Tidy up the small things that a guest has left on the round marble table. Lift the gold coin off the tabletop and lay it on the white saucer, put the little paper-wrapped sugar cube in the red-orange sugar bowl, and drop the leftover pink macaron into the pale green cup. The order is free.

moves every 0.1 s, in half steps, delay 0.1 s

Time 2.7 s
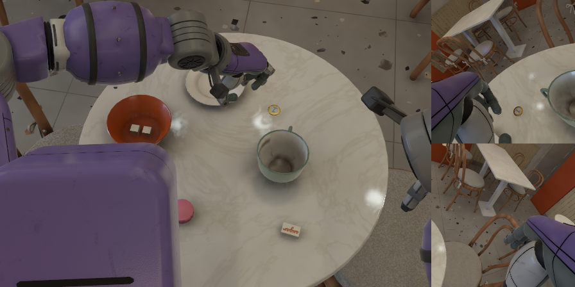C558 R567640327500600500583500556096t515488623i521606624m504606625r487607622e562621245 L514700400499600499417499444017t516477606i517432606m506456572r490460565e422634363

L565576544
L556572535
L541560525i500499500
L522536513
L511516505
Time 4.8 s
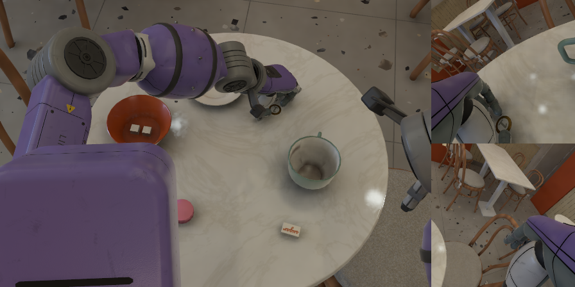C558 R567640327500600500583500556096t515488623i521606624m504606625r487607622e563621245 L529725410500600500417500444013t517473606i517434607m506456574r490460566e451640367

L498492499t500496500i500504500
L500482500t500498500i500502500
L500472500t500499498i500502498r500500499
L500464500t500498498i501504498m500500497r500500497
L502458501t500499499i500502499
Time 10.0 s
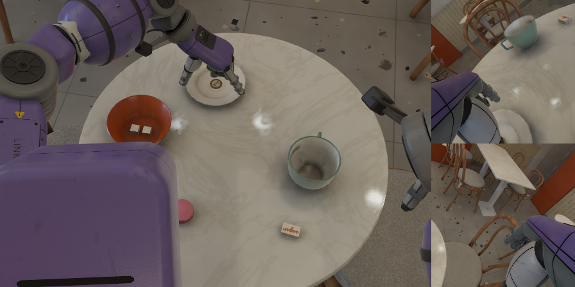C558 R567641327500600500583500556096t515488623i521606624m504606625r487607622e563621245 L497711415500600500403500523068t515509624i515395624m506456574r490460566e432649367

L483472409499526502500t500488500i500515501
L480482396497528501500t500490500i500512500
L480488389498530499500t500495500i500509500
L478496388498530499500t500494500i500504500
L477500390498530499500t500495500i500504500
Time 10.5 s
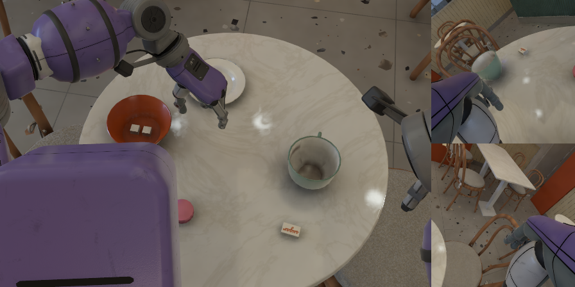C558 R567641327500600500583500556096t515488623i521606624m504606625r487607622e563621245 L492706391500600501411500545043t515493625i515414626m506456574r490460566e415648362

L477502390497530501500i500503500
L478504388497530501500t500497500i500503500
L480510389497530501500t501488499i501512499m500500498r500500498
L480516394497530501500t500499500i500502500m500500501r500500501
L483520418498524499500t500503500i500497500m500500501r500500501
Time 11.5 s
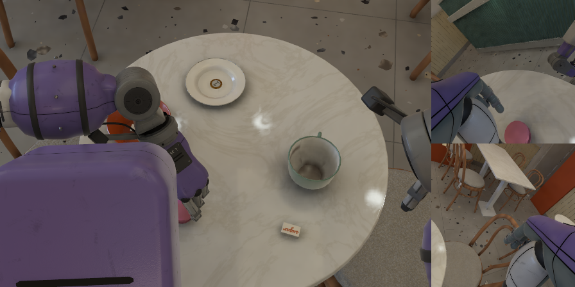C558 R567641327500600500583500556096t515488623i521606624m504606625r487607622e563621245 L484711352500600500434500575036t515488624i515418625m506456574r490460566e400654354

L500502500
L500516500
L499532497
L499540497
L500538500t500496500i500503500
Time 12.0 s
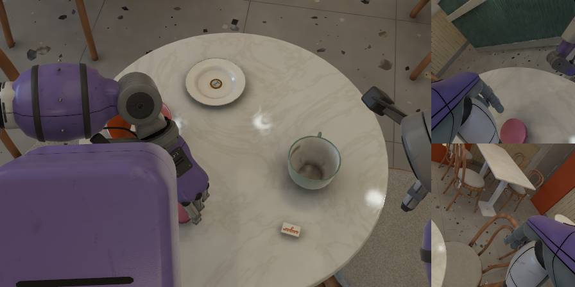C558 R567641327500600500583500556096t515488623i521606624m504606625r487607622e563621245 L484715352500600500434500575036t515488624i515418625m506456574r490460566e401653355

L500526500t500494500i500505500
L500512500t500494500i500505500
Lt499496500i500505500
Lt499496500i500505500
Lt500496500i500505500
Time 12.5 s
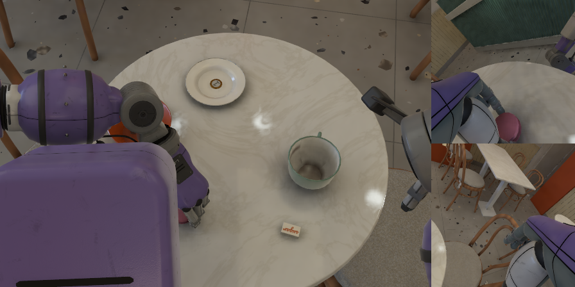C558 R567641327500600500583500556096t515488623i521606624m504606625r487607622e563621245 L484720352500600500434500575026t515481625i515424625m506456574r490460566e402653355

Lt500496500i500505500
L501490498t500499500i500502500
L501478498t501495499i501505499m500500499r500500499
L500460500t501490498i501510498m500500497r500500497
L499446502t501488498i501511498
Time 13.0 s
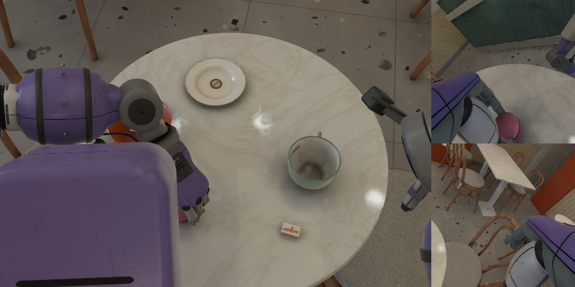C558 R567641327500600500583500556096t515488623i521606624m504606625r487607622e563621245 L484717352500600500434500575022t515479625i515428625m506456573r490460566e401654355

L499446502m500500497r500500497
L500458500t500488498i501512498m500500497r500500497
L500476500m500500497r500500497
Lm500500497r500500497
hold
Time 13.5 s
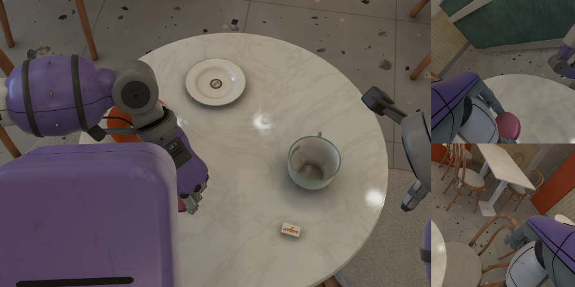C558 R567641327500600500583500556096t515488623i521606624m504606625r487607622e563621245 L484706352500600500434500575021t514478624i515428626m506456568r490460560e400654354

Lt502488497m500500497r500499497
L504500502
L520498505500496500500m500500497
L543494513500492500500t501488498m500499498r500499499
L572488522500486500500
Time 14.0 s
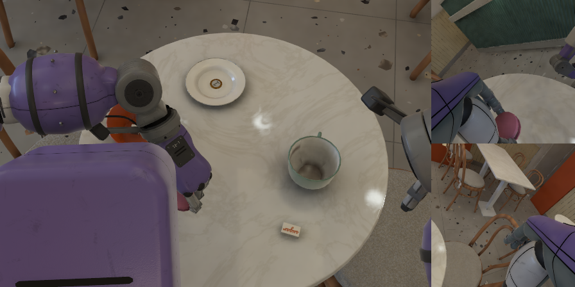C558 R567640327500600500583500556096t515488623i521606624m504606625r487607622e563621245 L486706353500600500432500574021t515478624i515428626m506456564r490459557e401653355

L592482531500482500500
Re500500500 L605482532501480498500m500499499r499499499e583472539
L603482531501480498500e584478533
L605484532501480498500e589478529
L606480538501480498500e591476523
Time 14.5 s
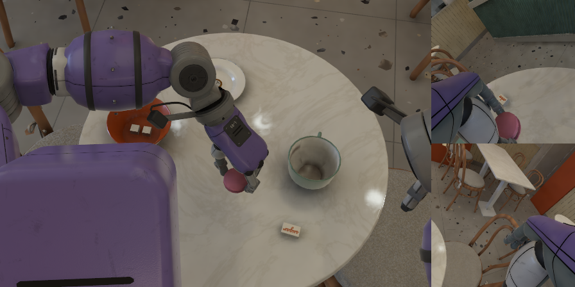C558 R567641327500600500583500556096t515488623i521606624m504606625r487607622e562621245 L510702360499600500422500562022t515478624i515428626m506454563r489457556e419646364

L605484537501480498500e592480517
L605484537501480498500e590484512
L598490536501480498500
L589500531501482498500
L563514522503488499500
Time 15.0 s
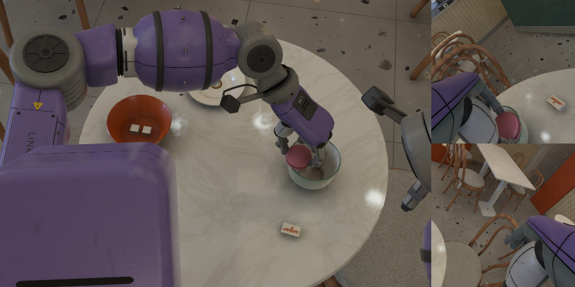C558 R567641327500600500583500556096t515488623i521606624m504606625r487607622e562621245 L536699369500600499412500548022t515478624i515428626m506454562r489457556e444641368

L536526513503492499500
L510536507
L501536503t500491498i502509498
L498528499t500497500i501503500
L501514498t500501500i500499500
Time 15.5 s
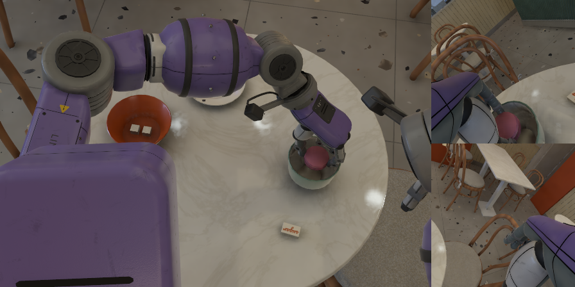C558 R567641327500600500583500556096t515488623i521606624m504606625r487607622e562621245 L543706371500600500410500544022t515478624i515428626m506454562r489457556e453643367

Lt500501500i499499500
Lt500502500i499498500
Lt500502500i500498500
Lt500504500i500496500m500501502r500501502
Li500496500m500502506r500501505
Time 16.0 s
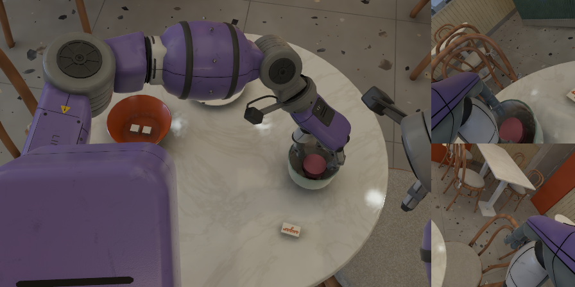C558 R567641327500600500583500556096t515488623i521606624m504606625r487607622e562621245 L543707371500600500410500544026t515481625i515425626m506454563r489457556e453644367

Lt500502500i500496500m500502507r501503506
Lm500501507r501502506
Lm500500505r500501505
L500496500m500500504
L500480500i501499499r500500502
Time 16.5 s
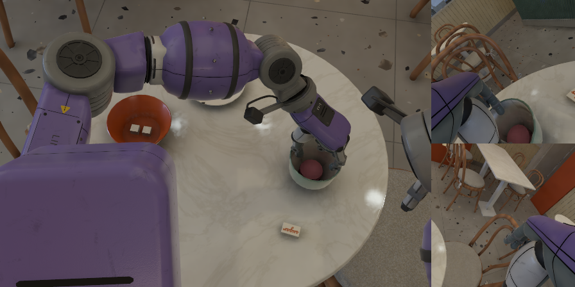C558 R567641327500600500583500556096t515488623i521606624m504606625r487607622e562621245 L543707371500600500410500544030t515484624i515422626m506457572r490460564e453644367

L498466495
L492468480500496500500
L484486461500492500500i499501500
L474504436500488500500
L468518412500486500500
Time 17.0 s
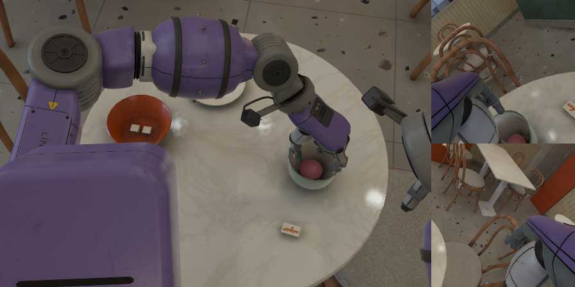C558 R567641327500600500583500556096t515488623i521606624m504606625r487607622e562621245 L541701365500600501408500540030t515484624i515422625m506457574r490460566e449640367

L463528401499484502500
L463536408499484502500
L473542428498486499500e482502500
L483538453498490499500
L491524478
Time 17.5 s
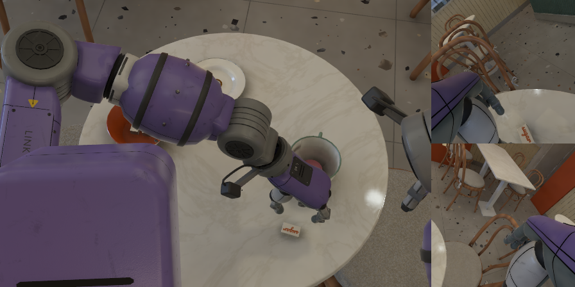C558 R567641327500600500583500556096t515488623i521606624m504606625r487607622e562621245 L533710344500600501404500528029t515484624i515423625m506457574r490460566e441638367

L497508492500498500500
hold
hold
L498514504
L497530505
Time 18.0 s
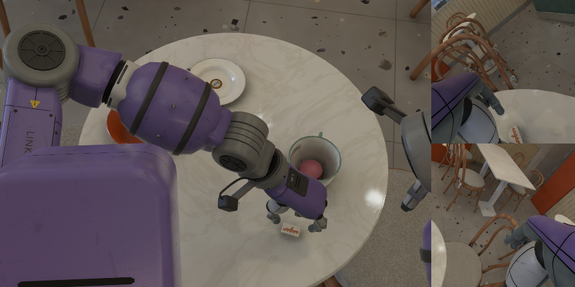C558 R567640327500600500583500556096t515488623i521606624m504606625r487607622e562621245 L532712342500600500404500526029t515484624i515423625m506457574r490460566e441638367

L498540504
L499538502t500497500i500502501
L499526502t500495500i500504501
L502512501t500495500i500505500
L502504501t500495500i500506500
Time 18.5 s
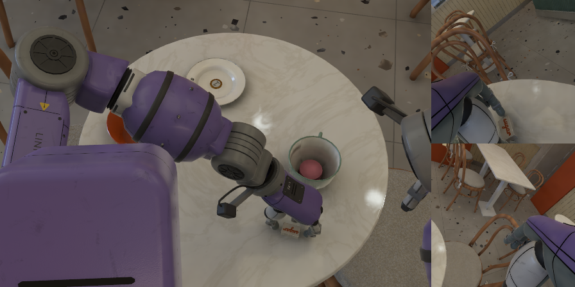C558 R567641327500600500583500556096t515488623i521606624m504606625r487607622e562622245 L532720343500600500404500526025t515481625i515425626m506457574r490460566e443641368

Lt500496500i500506500
Lt500496500i500506500
L498498499t500495500i500507500
L498488499t500498500i500504500
L500476500t500496499i501505499
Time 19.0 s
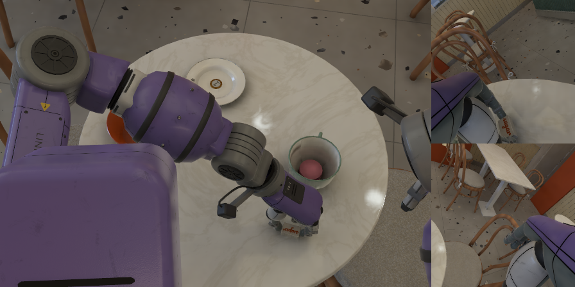C558 R567641327500600500583500556096t515488623i521606624m504606625r487607622e562621245 L532720343500600500404500526017t515476625i515432626m506457574r490460566e443641368

L500460500t501491498i502509497m500500498r500499498
L498448499t501487497i502512497m500500497r500500497
L498454499i501511497m500500497r500500497
L500468500t501487497i501512497m500500497r500500497
L500486500m500500497r500500497
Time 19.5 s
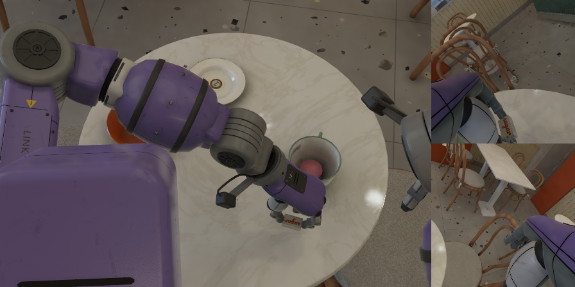C558 R567640327500600500583500556096t515488623i521606624m504606625r487607622e562621245 L531710343500600500404500526015t515475624i515433626m506457571r490460563e440638367

Lm500500497r500500497
L500500500
Lm500500497r500499497
L496500503
L480500512m500500497r500499498
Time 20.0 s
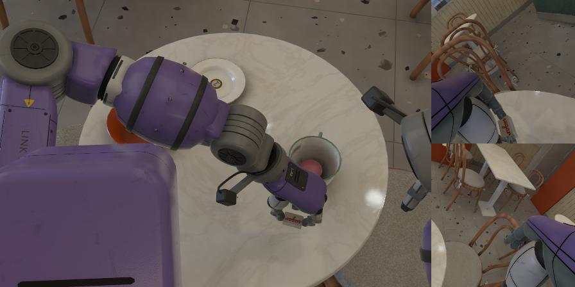C558 R567641327500600500583500556096t515488623i521606624m504606625r487607622e562622245 L531709343500600500404500526015t515475624i515433626m507457566r490459558e440637367

L457498528500498500500
L432496546m500499498r500499499
L412492559499498502500
L401490564499498502500
L401488564500496500500
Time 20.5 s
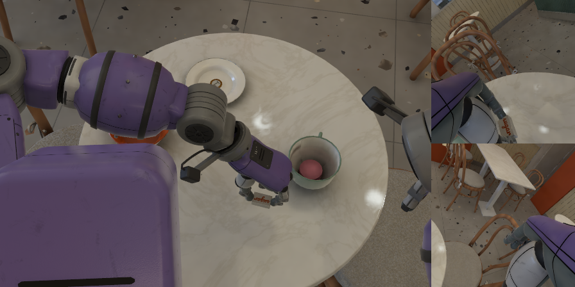C558 R567641327500600500583500556096t515488623i521606624m504606625r487607622e562622245 L516707354500600500403500525016t515475624i515433625m507456563r490458556e424642365

L401486564
L401486564499498502500e417550456
L398488565499498502500e431546454
L402490567501496503500e443534458
L399492568e456532462
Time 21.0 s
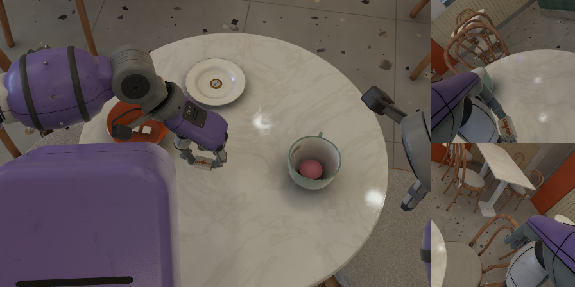C558 R567641327500600500583500556096t515488623i521606624m504606625r487607622e562621245 L491704370501600500403501522016t515475624i515433625m507456563r490458556e400655354

L402494567499498502500
L400498566499498502500
L404504562501496503500
L427518548
L448532537
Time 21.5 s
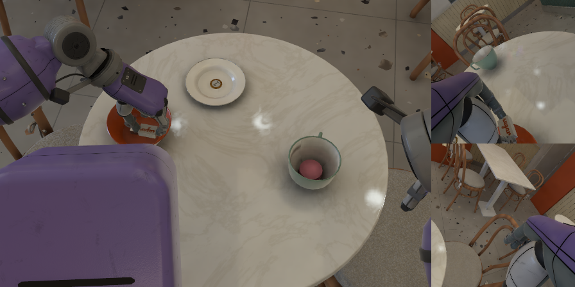C558 R567640327500600500583500556096t515488623i521606624m504606625r487607622e562622245 L466704387501600500402501520016t515475624i515433625m507456563r490458556e390663345

L475544519
L493550505
L500550500
L501546503t500491498i501509498m500499500r500499500
L501530503t500497499i500503499m500499500r500499500
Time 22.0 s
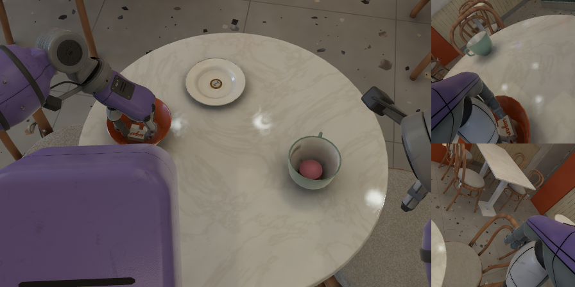C558 R567641327500600500583500556096t515488623i521606624m504606625r487607622e562622245 L462716390500600500402500520016t515475624i515433625m507456563r490458556e390665344

L500514500t500501500i500499500m500501500r500501500
L500504500t500501500i500499500m500501500r500501500
Lt500502500i500498500
Lt500502500i500498500
Lt500504500i500497500
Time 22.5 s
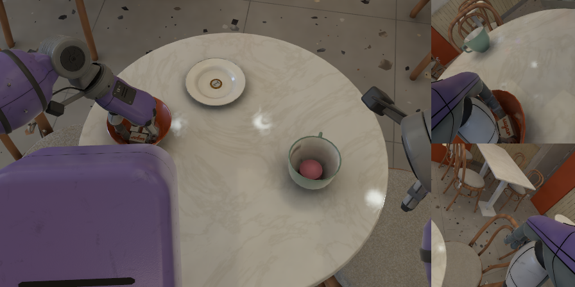C558 R567641327500600500583500556096t515488623i521606624m504606625r487607622e562622245 L462719390500600500402500520019t515477624i515430626m507456563r490458556e390665344

Lt500502500i500497500m500500504r500501504
L500496500m500500506r500501505
L498478499m500500506r500501505
L498456499t501501500i501497500m500500504r500501503
L498434499t500507500i500492500r500501503e498492499
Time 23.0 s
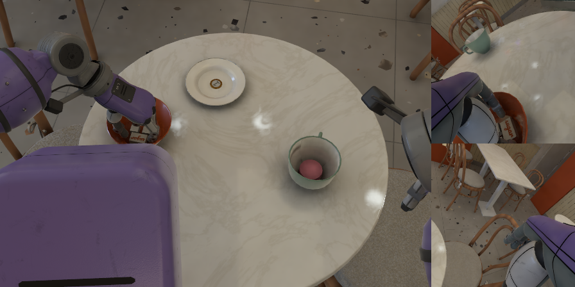C558 R567641327500600500583500556096t515488623i521606624m504606625r487607622e562622245 L462716390500600500402500520023t515480624i515427626m507456569r490459562e390665344

L498420499t500512500i500488500m500500503r500500503e499486502
L494404490t500516500i500485500m500500503r500500503
L488396476t500517500i500484500
L479390465t500511500m500500502
L476394459
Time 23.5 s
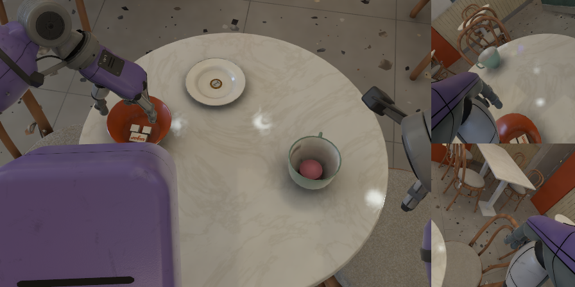C558 R567641327500600500583500556096t515488623i521606624m504606625r487607622e562621245 L460693387500600501402500519053t515499625i515406626m507456573r490460566e389664343

L476414463i500499500
L483436471
L490464484
hold
hold
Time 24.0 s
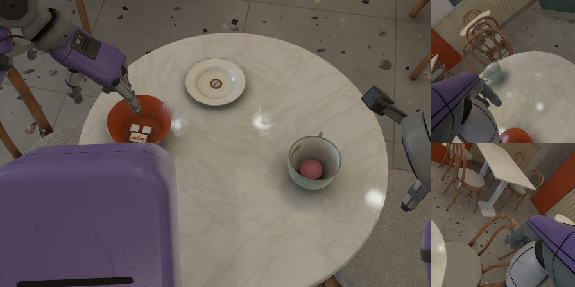C558 R567641327500600500583500556096t515488623i521606624m504606625r487607622e562621245 L455676380500600501402500519057t515502625i515404626m507456574r490460566e388664343

hold
hold
hold
hold
hold
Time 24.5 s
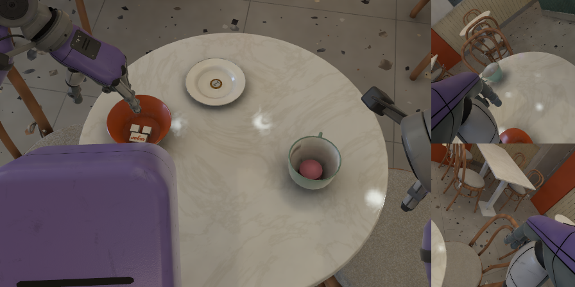C558 R567641327500600500583500556096t515488623i521606624m504606625r487607622e562621245 L455676380500600500402500520057t515502625i515404626m507456574r490460566e388664343

hold
hold
hold
hold
hold
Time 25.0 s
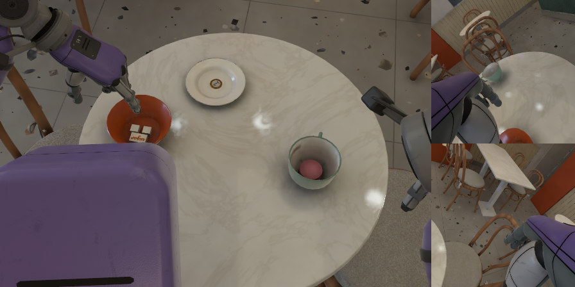C558 R567641327500600500583500556096t515488623i521606624m504606625r487607622e562621245 L455676380500600500402500520057t515502625i515404626m507456574r490460566e388664343

done
